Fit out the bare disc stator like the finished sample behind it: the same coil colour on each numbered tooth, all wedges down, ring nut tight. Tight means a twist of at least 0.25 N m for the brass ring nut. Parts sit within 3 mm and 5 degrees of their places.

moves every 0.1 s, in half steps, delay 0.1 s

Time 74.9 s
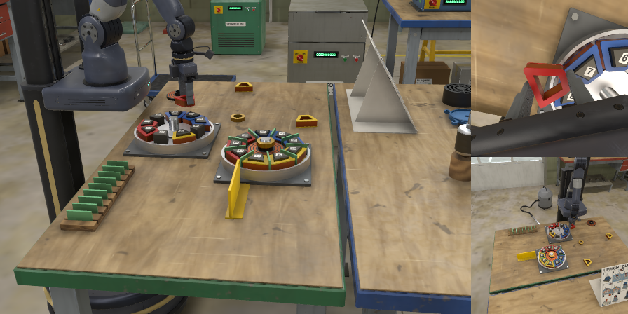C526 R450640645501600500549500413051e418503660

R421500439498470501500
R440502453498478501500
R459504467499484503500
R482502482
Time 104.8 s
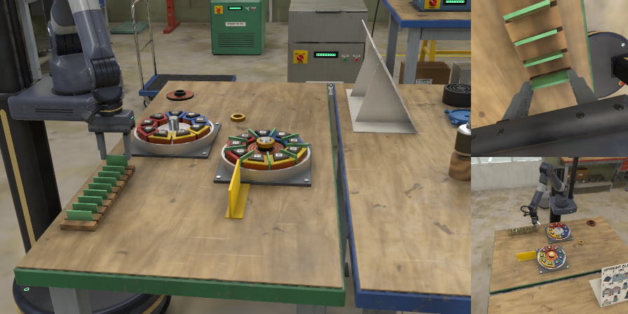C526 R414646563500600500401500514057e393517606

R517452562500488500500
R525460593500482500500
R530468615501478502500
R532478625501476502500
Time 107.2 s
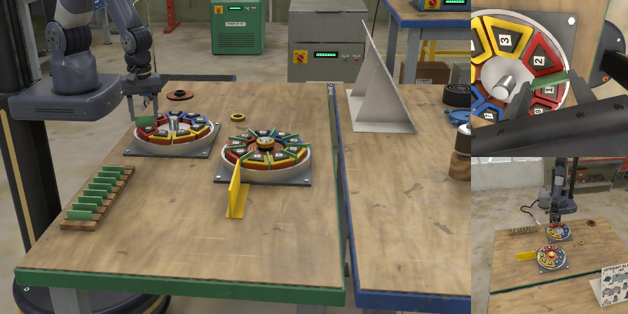C526 R427641612500600500402500479057e400506633

R500524500
R500520500
R498516501
R498510501
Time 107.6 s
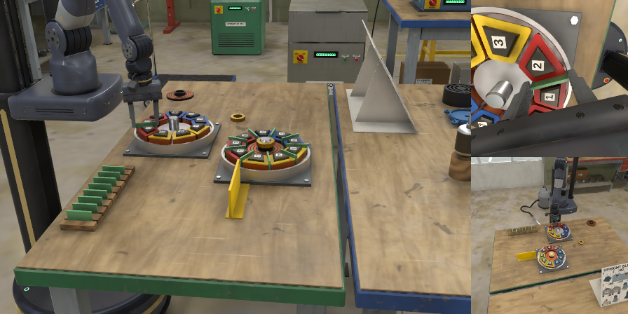C526 R427646612500600500402500479057e403508631

hold
hold
R500500500500500500514
R500498500500500500513
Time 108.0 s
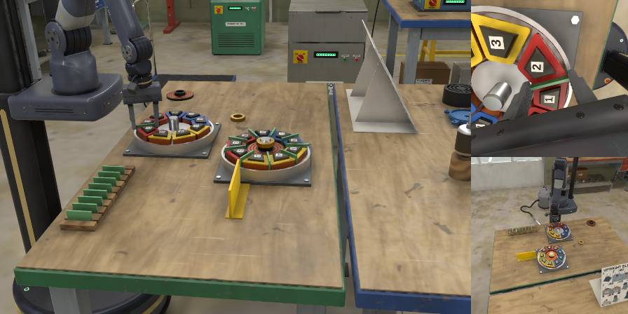C526 R427647612500600500402500479057e404509630

R500496500
R498490501
R498484501
R498478494
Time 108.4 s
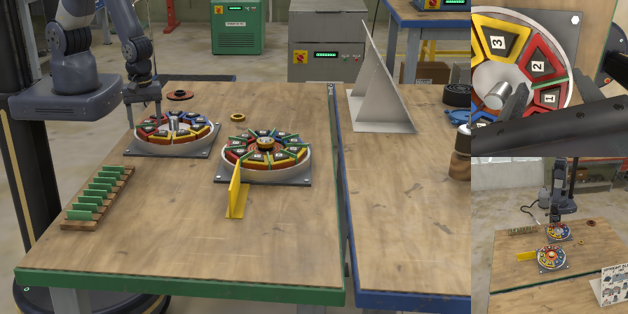C526 R427645612500600500402500479070e402507632

R492474469500506500500
R484472440500512500500
R479480411500514500500
R474492394500518500500
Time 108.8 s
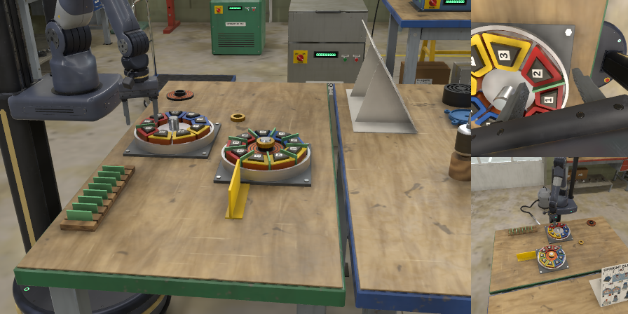C526 R424640603500600500401500485070e396506629

R470500383500520500500
R470506385498520501500
R471510387499520503500
R472514388499518503500
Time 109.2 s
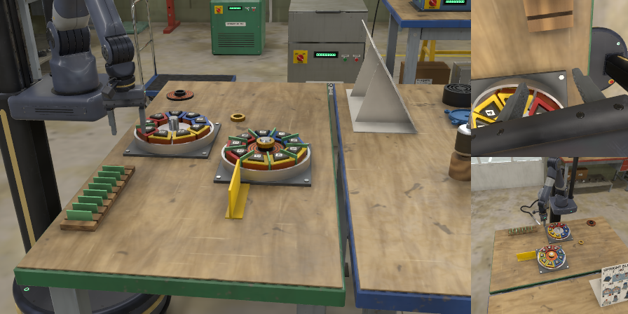C526 R419640581501600500400501498070e394510619

R474516398498516501500
R479518416498516501500
R485514437498512501500
R490510459498506501500
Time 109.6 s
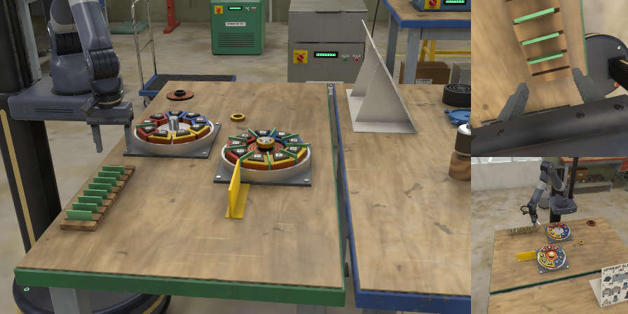C526 R413644558500600501401500512070e392519604

R494504479
R498500494499502498500
hold
R499500503500500500500
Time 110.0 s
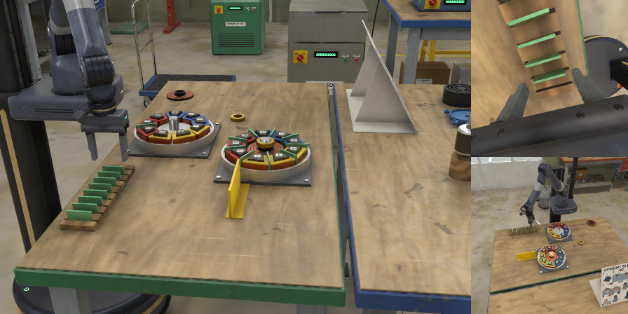C526 R412645553500600500401500514070e391520602

R502502504
R505512507
R506524509
R503530507
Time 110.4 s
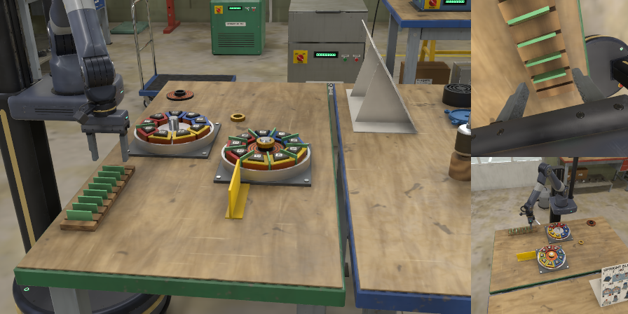C526 R413646554500600500401500514070e392520602

R501530502
R500524500
R500512500
R499504503
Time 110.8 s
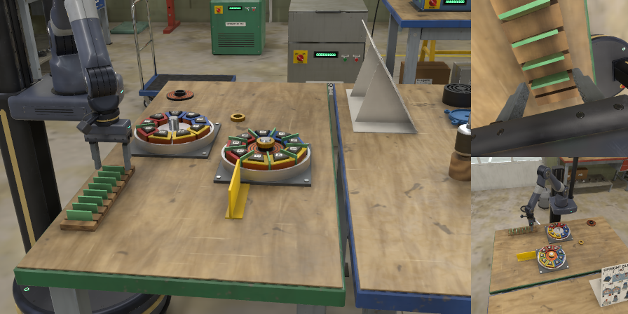C526 R413653555500600500401500514070e394524598

hold
hold
R500498500500500500479
R500500500
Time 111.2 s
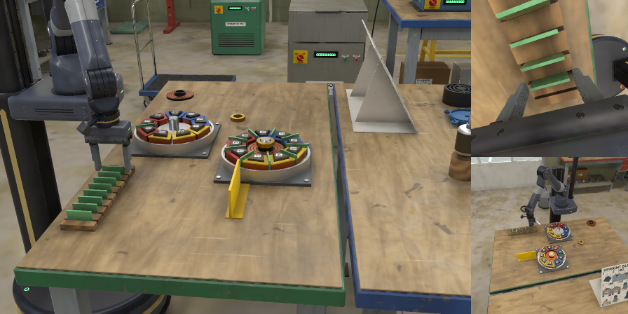C526 R413653555500600500401500514067e394524598

hold
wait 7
R499500503
hold
hold
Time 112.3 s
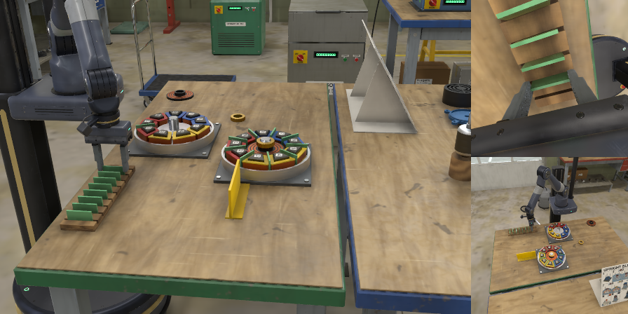C526 R413653555500600500401500514057e394524598

hold
R501490502
R499480503
R499464503
R502456506500496500500
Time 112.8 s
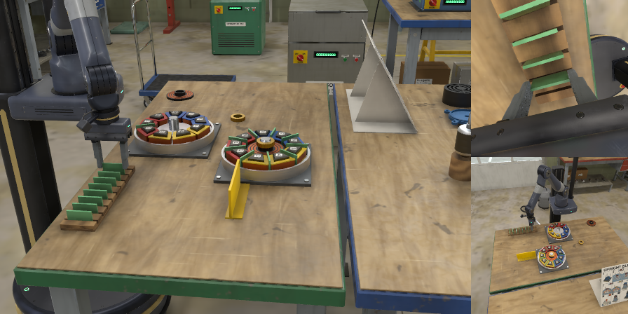C526 R413649555500600500401500514057e393522601

R513452527500482500500
R525456557500464500500
R539464586500444500500
R549472605500430500500
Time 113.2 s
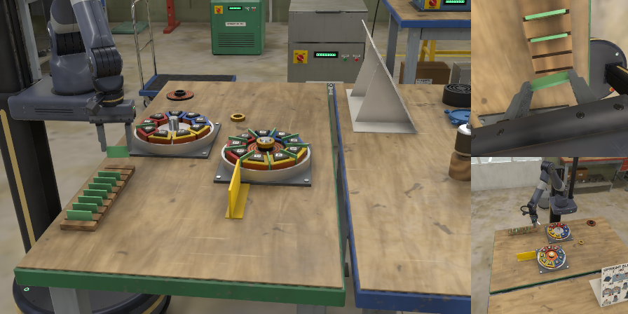C526 R418640566500600500401500488057e394514611

R552478613500426500500
R550484611501428502500
R546492602503434501500
R541498589502440499500
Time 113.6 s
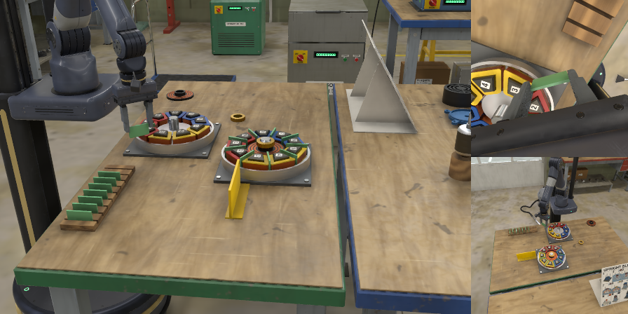C526 R429636590499600500421499439057e398508625

R530506568502454499500
R518510544502470499500
R509508522502486499500
hold
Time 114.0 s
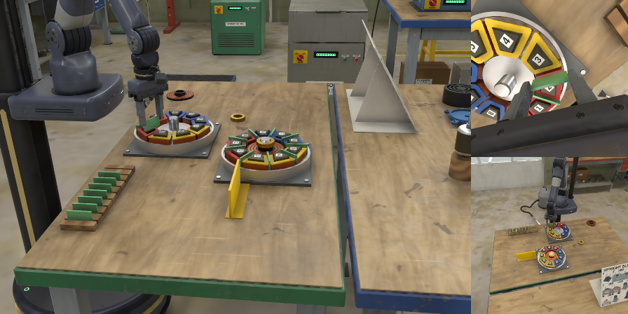C526 R434638600500600500438500421057e400507630

hold
hold
hold
R501506497
R501516497
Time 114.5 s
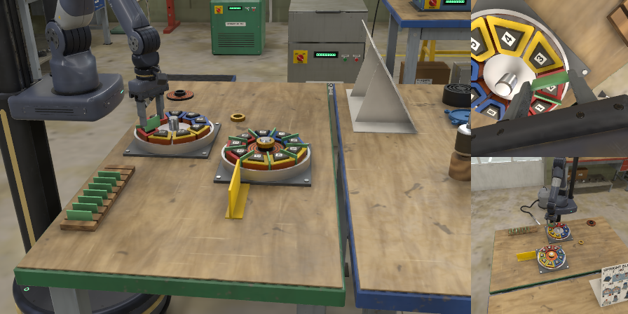C526 R434638600500600500438500421057e401508629

R502520499
R500520500
R498522501
R498524501
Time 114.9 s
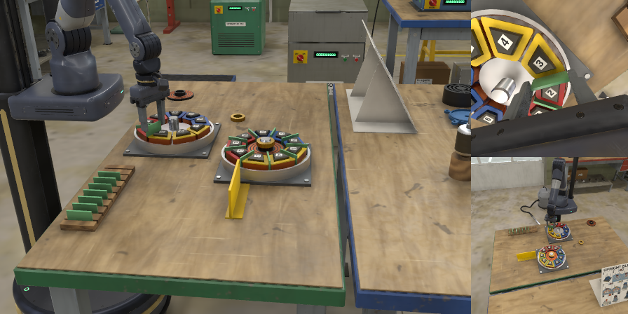C526 R434643600500600500438500421057e404510627

R500522500
R500518500
hold
R498502501
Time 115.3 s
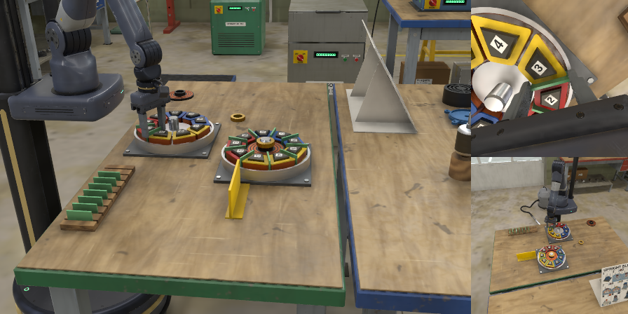C526 R435647600500600500438500421057e407512625

hold
hold
R498500501498500501514
R498498501498500501513
R498496501
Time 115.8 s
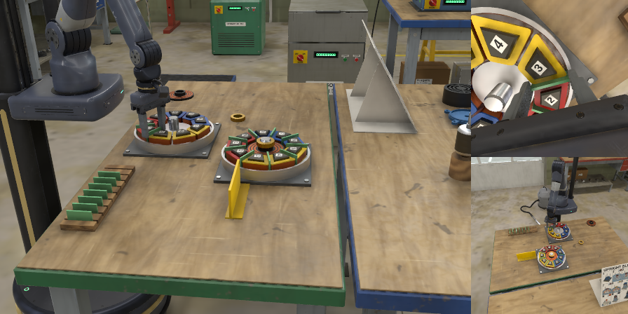C526 R434647600500600500438500422065e406512625

R499490498
R500482500
R498476494500502500500
R487474473500514500500
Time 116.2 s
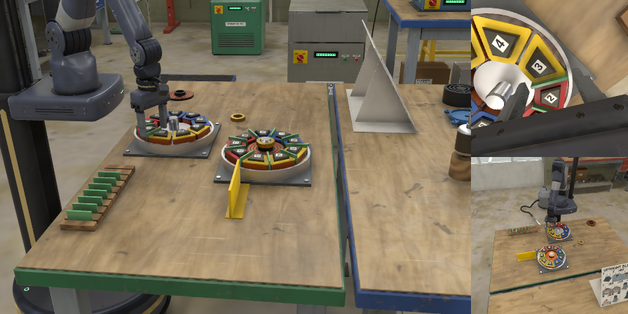C526 R435644600500600500438500422070e404510627

R476474445500530500500
R465480419500546500500
R458490403500556500500
R456500397500558500500
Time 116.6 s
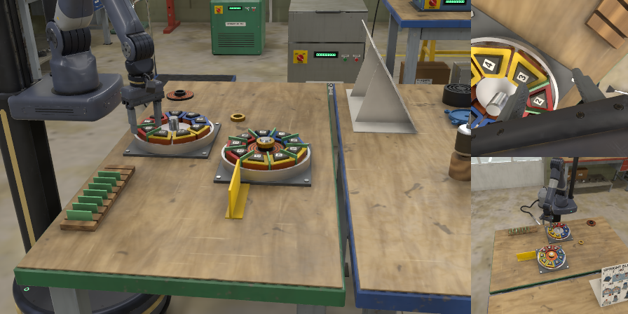C526 R429639586500600500420500441070e398510620

R454504393500560500500
R453510396500560500500
R455514400498558501500
R461516410498552501500
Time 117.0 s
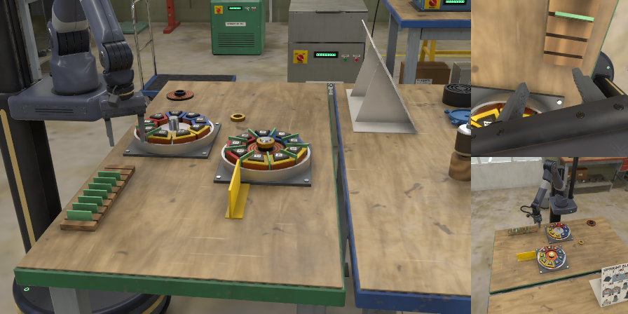C526 R419641563500600501402500482070e394516607

R466516421498544501500
R475512443498532501500
R485508463498522501500
R493504483
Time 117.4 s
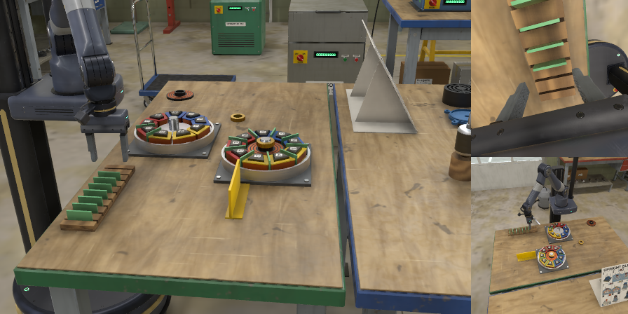C526 R412644548500600500401500511070e391522599

R496502495
R498500501499500498500
hold
R501498502500500500500
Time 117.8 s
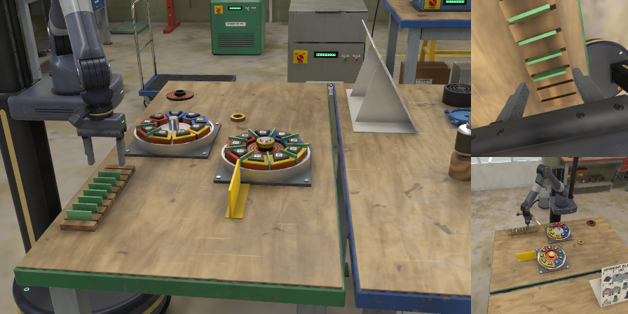C526 R412645546500600500401500514070e391523599

hold
R501500502
R501512502
R501524502
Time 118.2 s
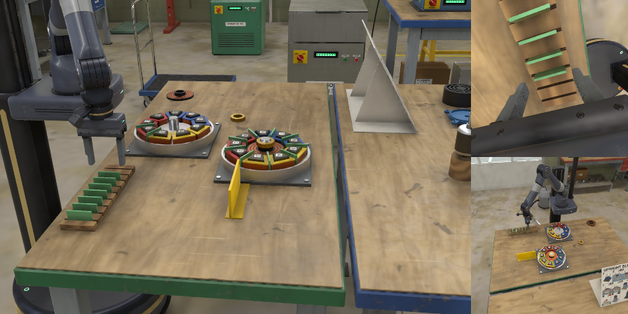C526 R412645546500600500401500514070e391523598

R501530502
R499530503
R499522503
R499512503
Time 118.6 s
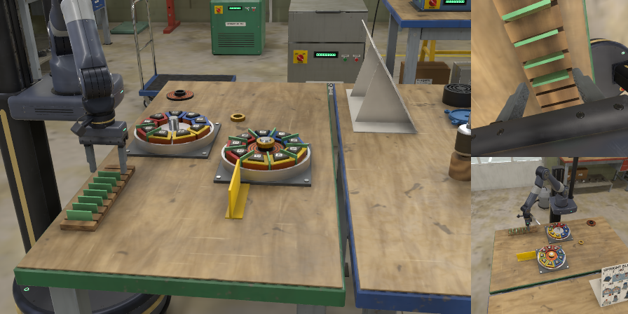C526 R412651547500600500401500514070e393527595

R498504501
hold
hold
R501498502500500500479
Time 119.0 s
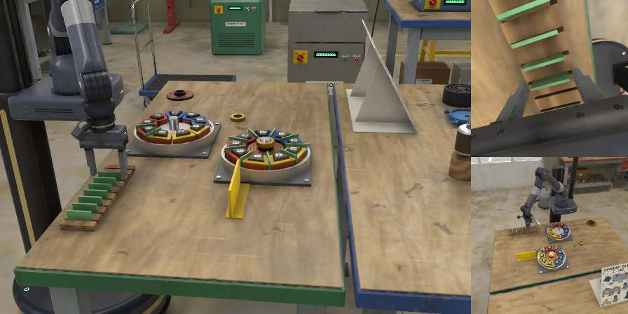C526 R412653547500600500401500514070e393527595

R501500502
hold
hold
hold
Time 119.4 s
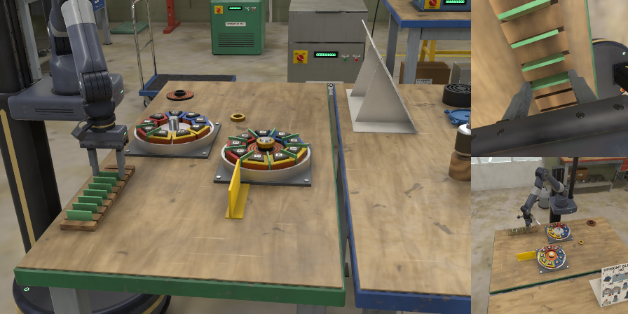C526 R412653547500600500401500514057e393527595

hold
R498492501
R498480501
R501466502
R502456506500502500500
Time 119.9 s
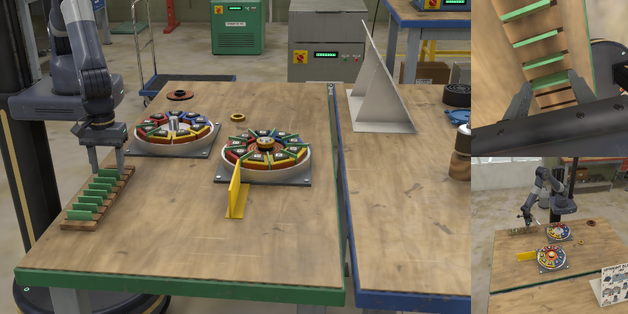C526 R412649547500600500401500514057e392525597

R517454526500518500500
R535456548500538500500
R555464572500558500500
R567474589500572500500
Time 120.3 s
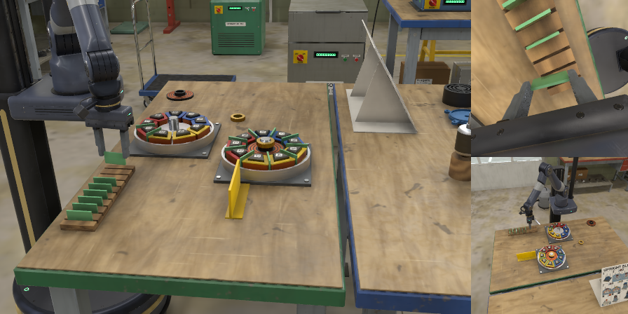C526 R419640556500600500408500540057e394517606

R570482597499578498500
R570484597501580497500
R569488595501580497500
R569492595502578499500
